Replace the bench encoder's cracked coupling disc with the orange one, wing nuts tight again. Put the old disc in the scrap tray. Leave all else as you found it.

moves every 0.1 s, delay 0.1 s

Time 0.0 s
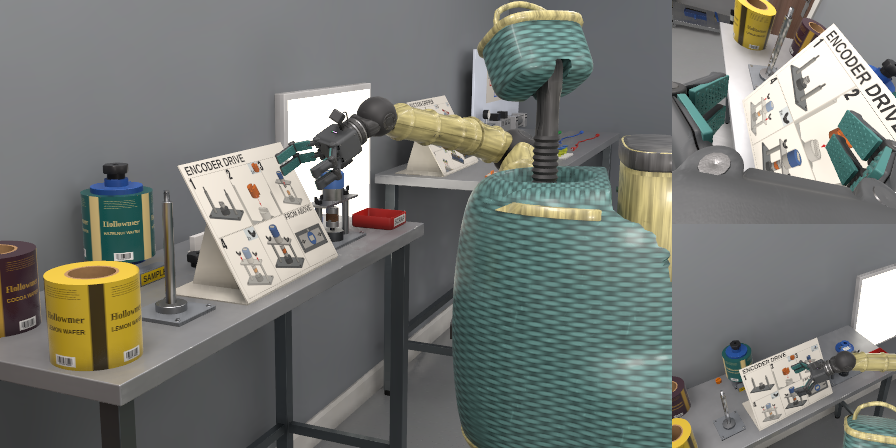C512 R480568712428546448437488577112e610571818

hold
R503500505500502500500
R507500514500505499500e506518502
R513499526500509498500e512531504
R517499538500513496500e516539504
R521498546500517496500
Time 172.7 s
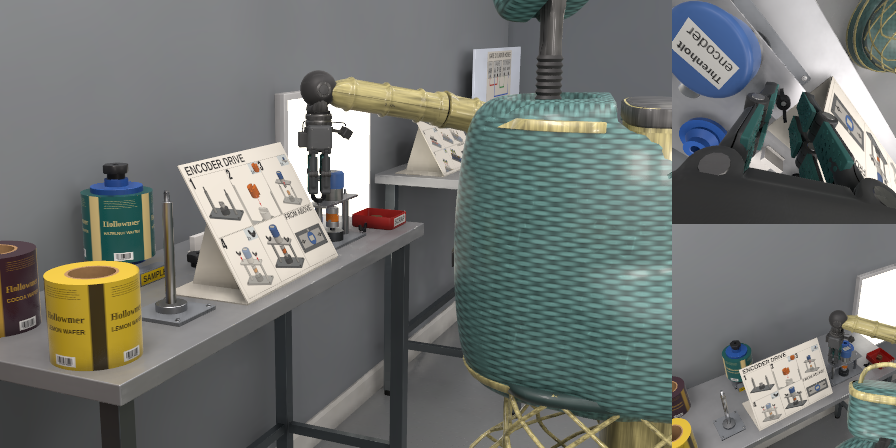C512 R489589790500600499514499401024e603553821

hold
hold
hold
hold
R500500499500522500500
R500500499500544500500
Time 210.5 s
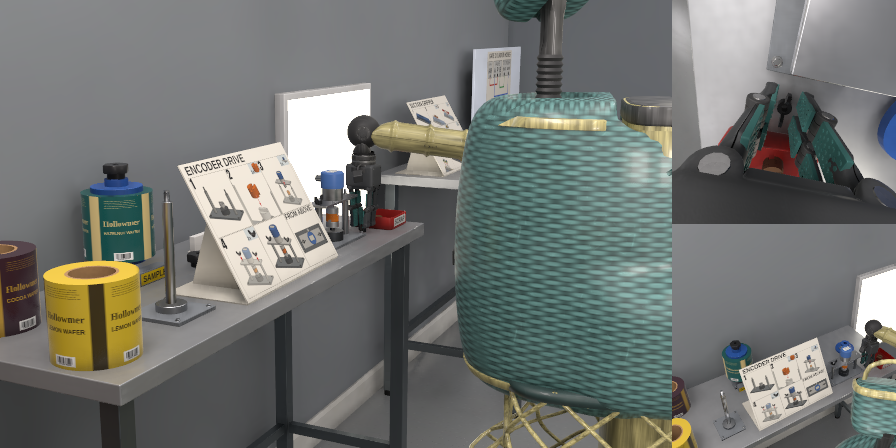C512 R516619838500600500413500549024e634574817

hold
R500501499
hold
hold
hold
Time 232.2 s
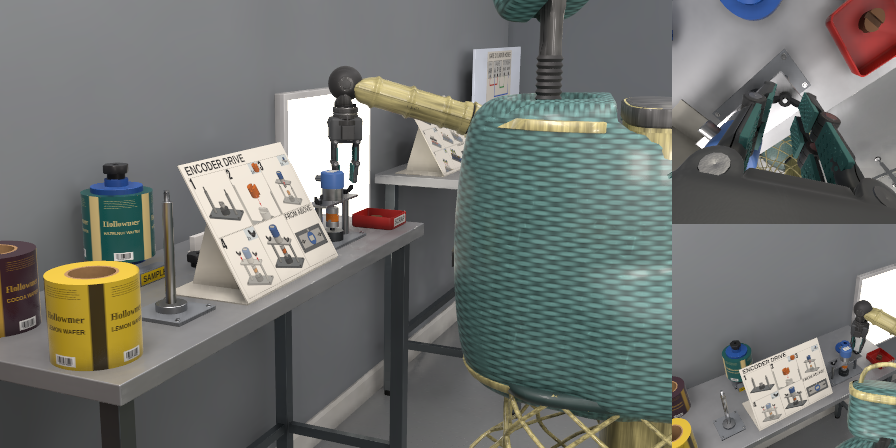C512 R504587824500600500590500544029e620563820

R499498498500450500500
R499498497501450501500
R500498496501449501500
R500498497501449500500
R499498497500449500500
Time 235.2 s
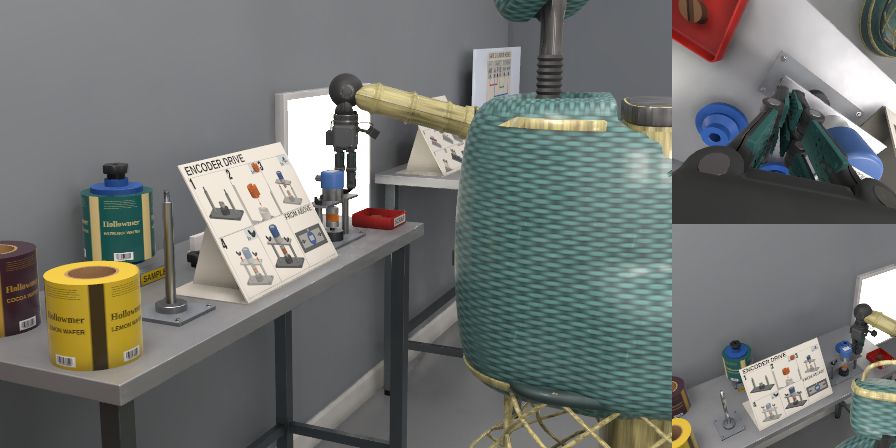C512 R504591824500600500488500401003e620564820

hold
R499499497500521500500
R499499497500543500500
R499499498500551500500
R499499498499551500500
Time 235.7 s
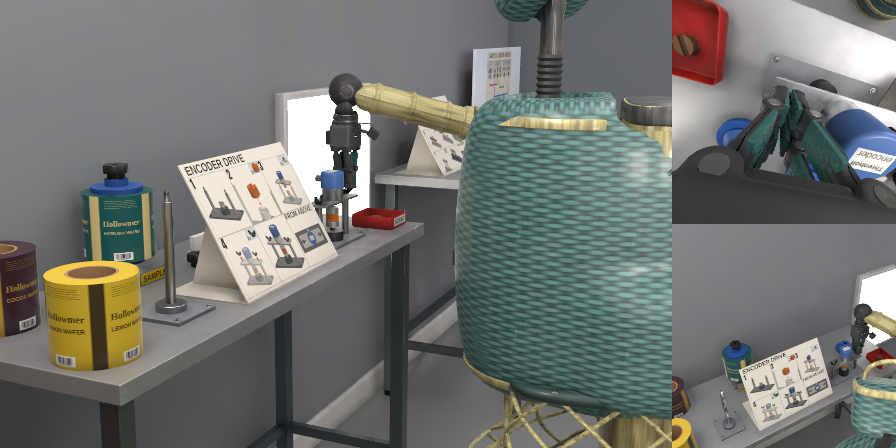C512 R504591824500600500434500425003e620564820

R499499498499551500500
R499499498499551500500
R499499498499551499500
R499499498499551500500
R499499498499550500500
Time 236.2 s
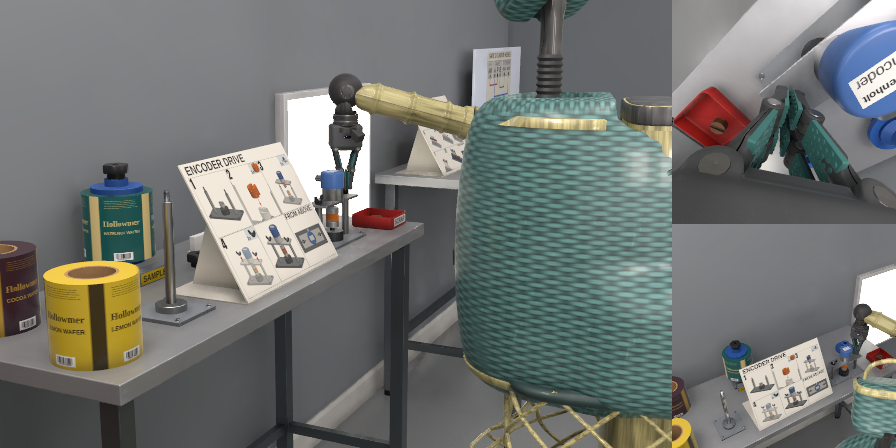C512 R504591824500600501400500502003e620563820

R500499498499550500500
R500499498499551500500
R500499498499551500500
R500499498499551500500
R500499498499551501500
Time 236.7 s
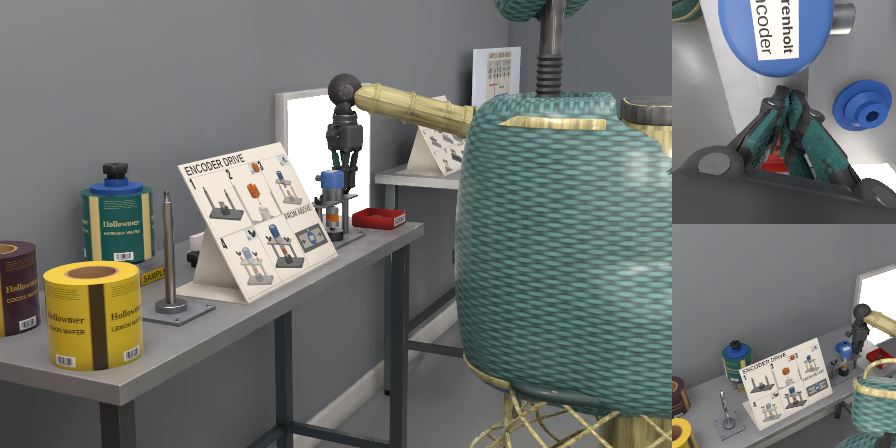C512 R504591824501600501452500588003e619563820

R500499498499551501500
R500499498499551501500
R500499497500551501500
R500499497500550500500
R500499497500550500500
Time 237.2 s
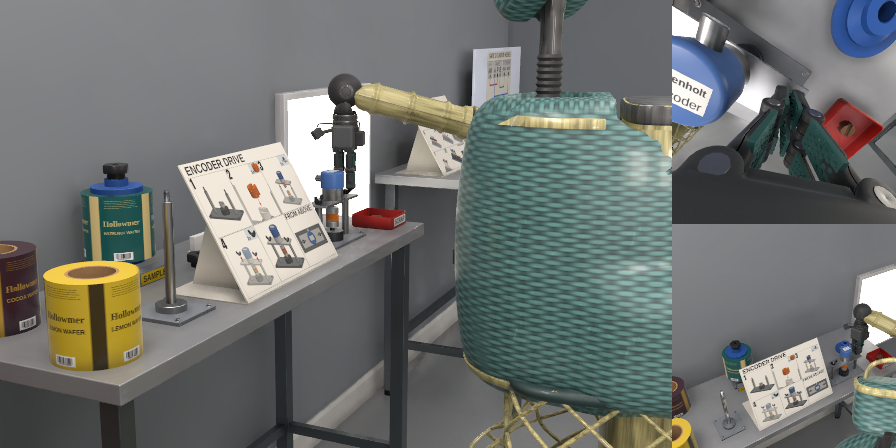C512 R504591824501600500535499594003e619563820

R500499497500551500500
R500499497500551500500
R500499497499551500500
R500499497499551500500
R500499497499551500500
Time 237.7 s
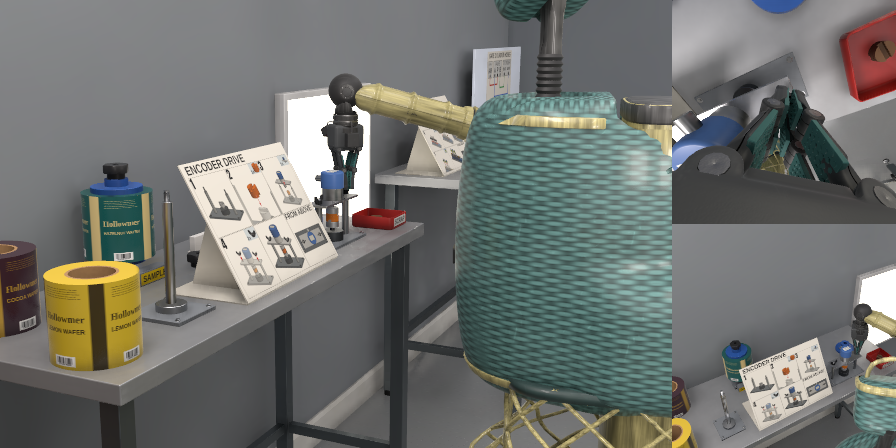C512 R504591824500600500597500524003e620563820

R500499497499550499500
R500499497499550499500
R500499497499551500500
R499499497499551500500
R499499497499551500500
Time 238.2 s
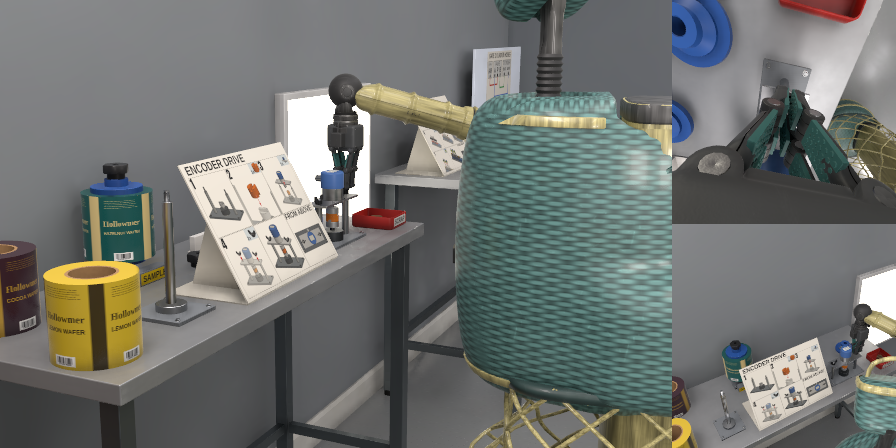C512 R504591824501600501569500428003e619562820

R499499497499548500500
R499499497499538501500
R499499497499526501516
R499499497500513501500
R499499498500504500500
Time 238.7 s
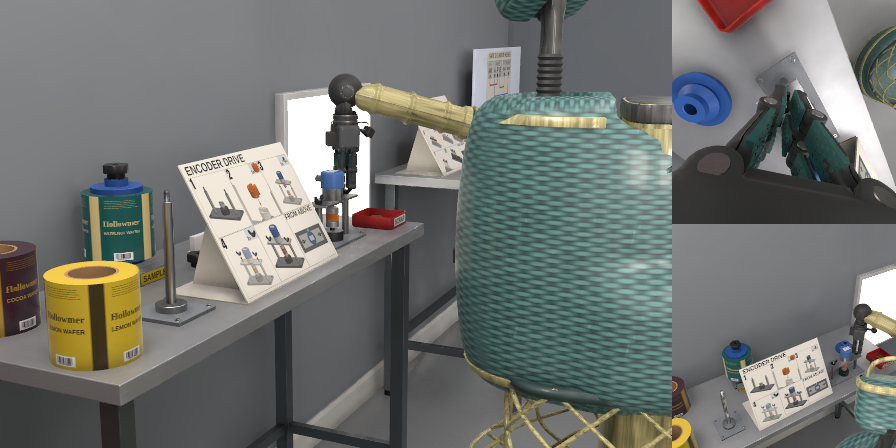C512 R504591823500600501525501403023e619562820

R500500499
R500499500499495500507
R500494501500477501500
R500488502500458501500
R501491502500450500500
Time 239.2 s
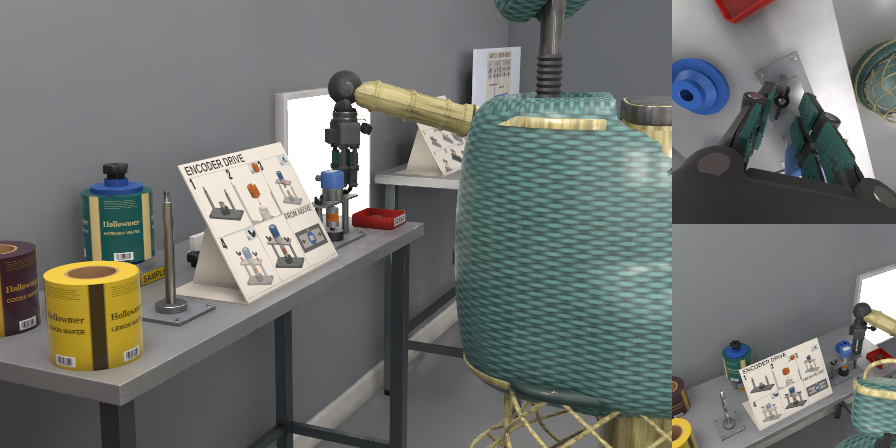C512 R504587823500600500555500416029e619562820

R501498502500449500500
R501502502500449500500
R501502503500450500500
R501502503500450500500
R501502502500449501500
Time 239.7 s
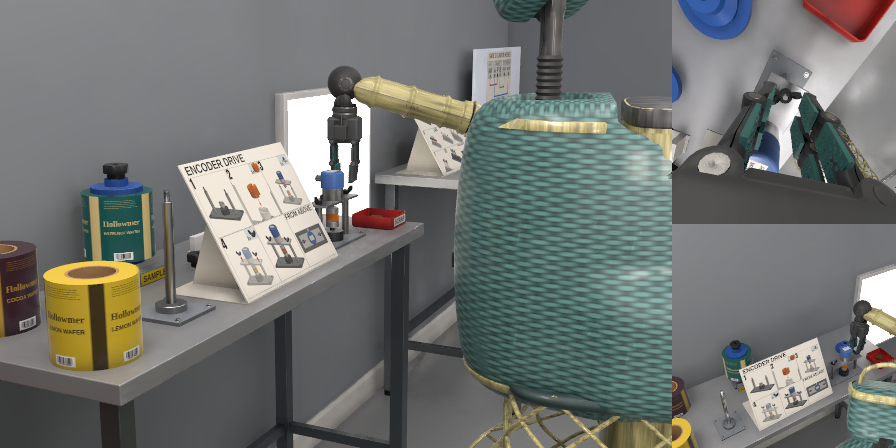C512 R504587823500600500600500506029e619563820

R500500500500449501500
R500498498501449500500
R500498497501449500500
R499498496501449500500
R499498496501450501500
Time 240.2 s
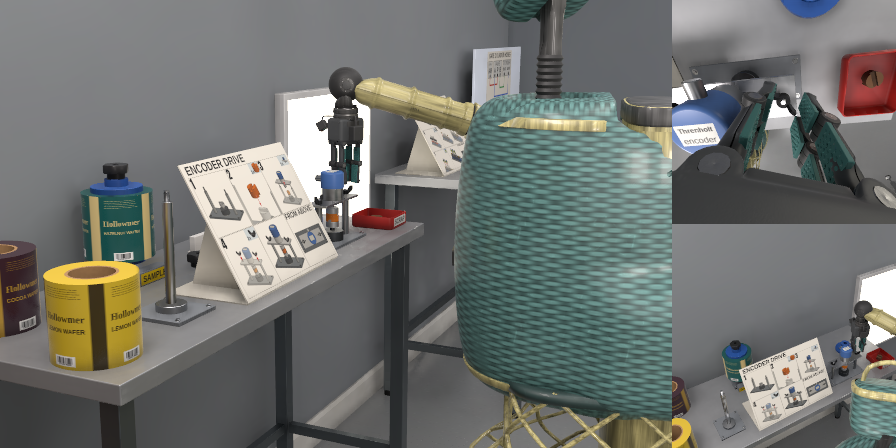C512 R504587824500600500552500586029e619562820

R499498497501450501500
R500499497500449500500
R500499497500449500500
R499500498501450500500
R500500499501450500500
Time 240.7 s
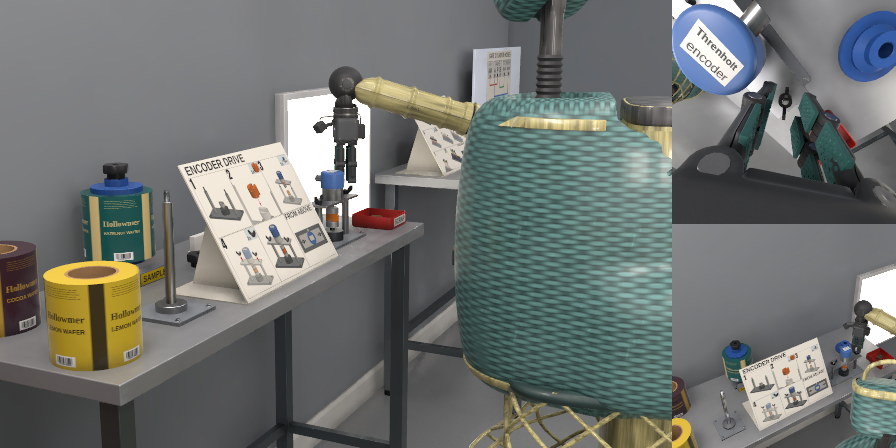C512 R504587823500600500460500592029e619562820

R500500499500449500500
R500501500500449500500
R500501500500450500500
R500501500500450500500
R501501501500449501500
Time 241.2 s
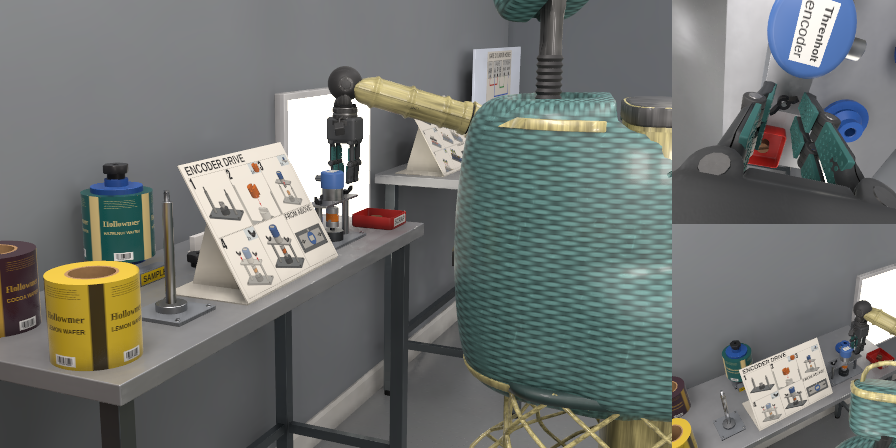C512 R504587823501600500404501529029e619562820

R501501501500449501500
R501500501501450500500
R500500501501450500500
R500500500500449500500
R500500500500449500500
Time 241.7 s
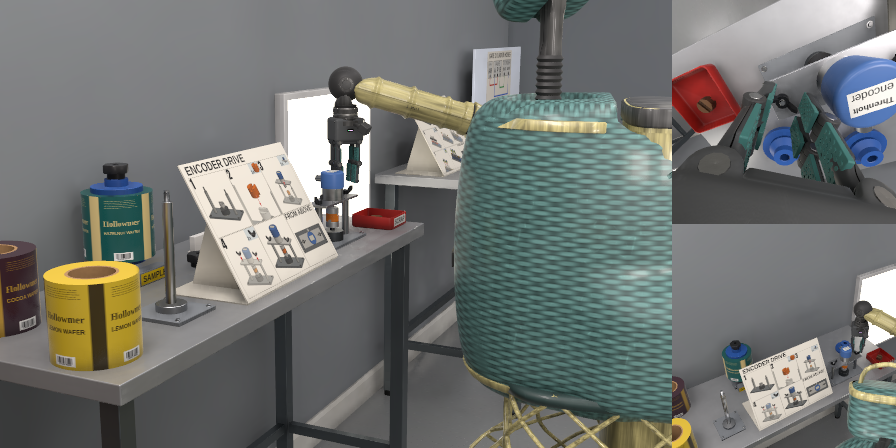C512 R504587823500600500428500431029e620563820

R500499499501449501500
R499499498501453501500
R499500498501463500500
R499502498500476500500
R500508497500488500500
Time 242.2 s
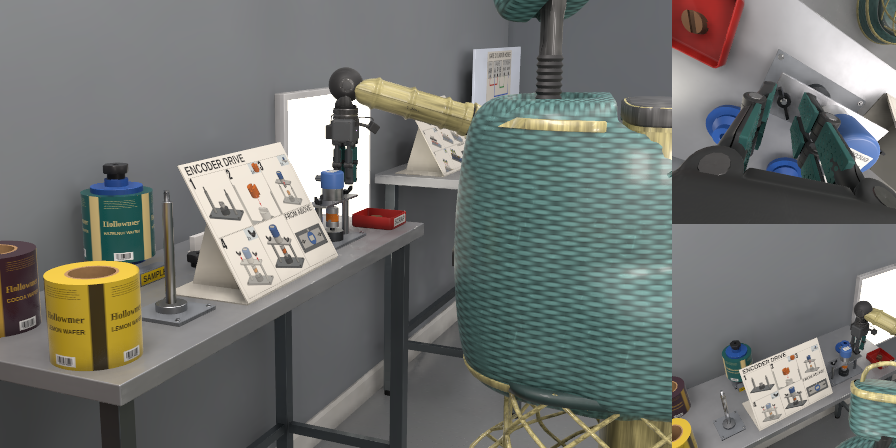C512 R504588824500600500485500401029e620563820

R500512497500497500471
hold
hold
R500499498
hold
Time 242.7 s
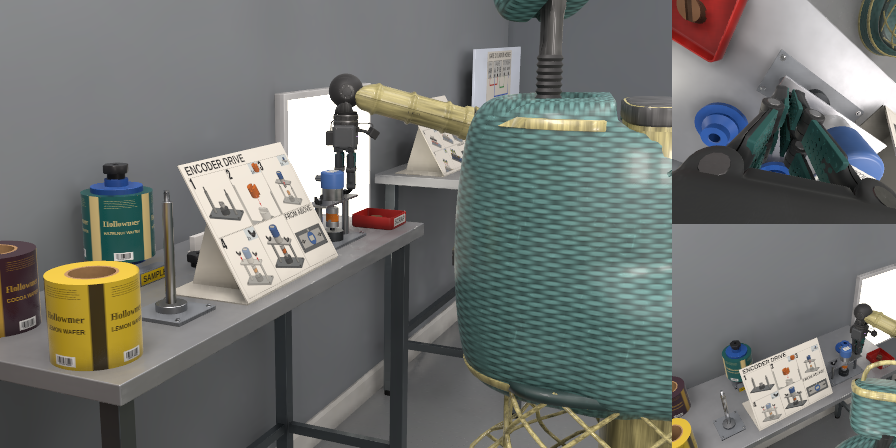C512 R504591824500600499488499401003e620564820

hold
hold
hold
R499499497500521500500
R499499497500542499500
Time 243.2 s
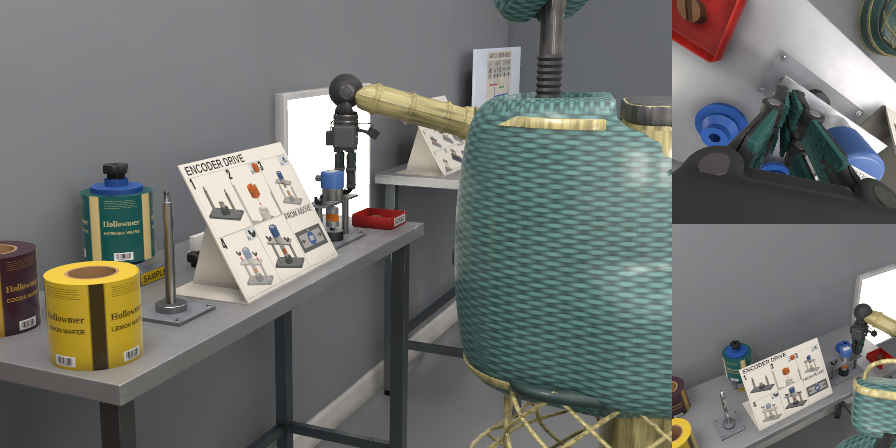C512 R504591824500600500475500403003e620564820

R499499497500550499500
R499499497500551499500
R500499498499551499500
R500499498499551500500
R500499498499551500500
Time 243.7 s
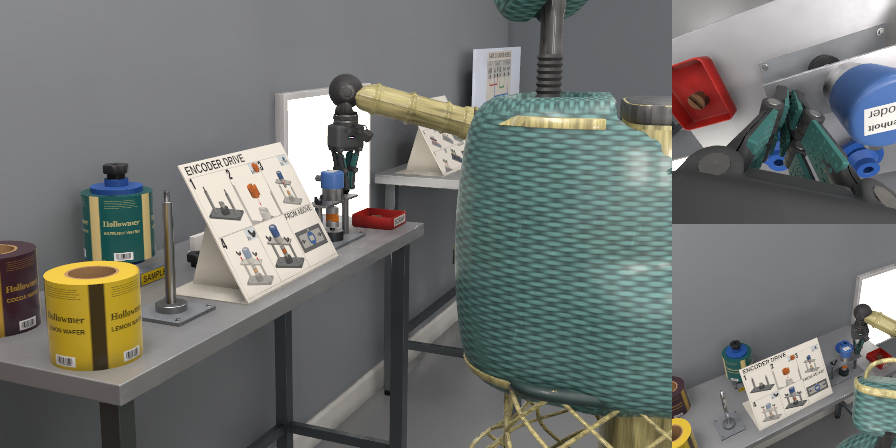C512 R504591824500600501407500464003e620563820

R499499498499551500500
R499499498499550500500
R500499498498550500500
R500499498498551500500
R500499498499551500500
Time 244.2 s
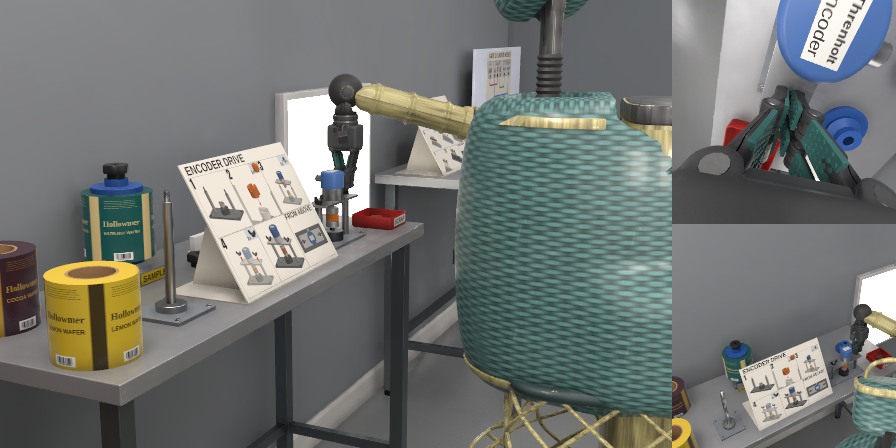C512 R504591824501600501423500563003e620563820

R500499498499551500500
R500499498499551501500
R500499497499551501500
R500499497499551501500
R500499497499550501500
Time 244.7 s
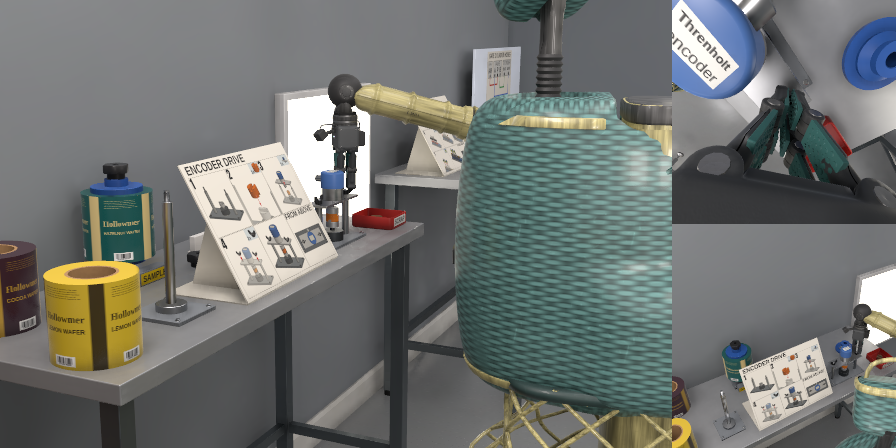C512 R504591824501600500498500600003e619563820

R500499497499550500500
R500499497500551500500
R500499497500551500500
R500499497500551500500
R500499497500551500500
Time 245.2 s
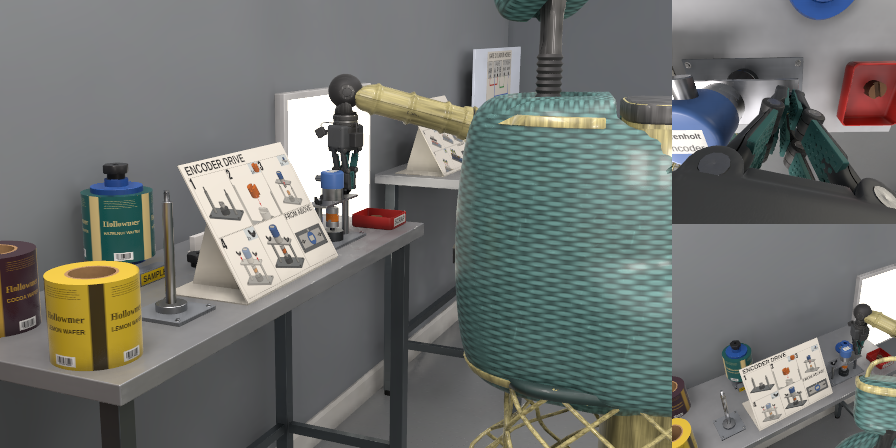C512 R504591824500600500586500551003e619563820

R500499497500551500500
R500499497499550500500
R500499497499550500500
R500499497499551500500
R500499497499551499500
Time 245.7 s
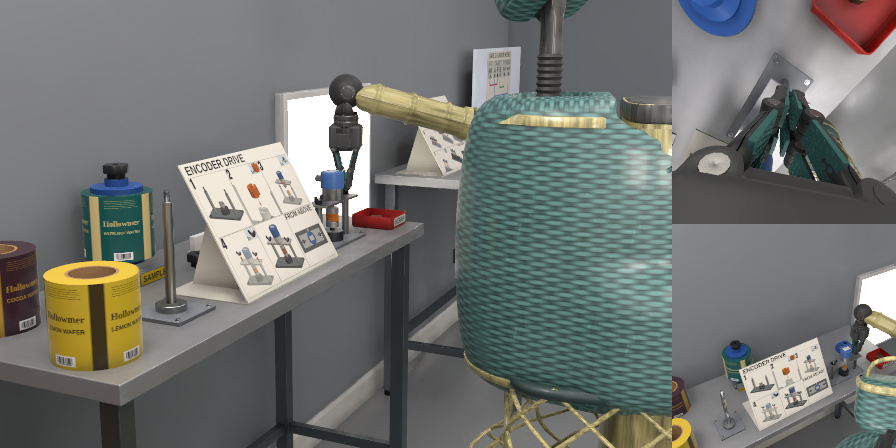C512 R504591824500600501595501468003e620563820

R500499497499551500500
R499499497499551500500
R500499497499548500500
R500499497499538500500
R500499497499526500516
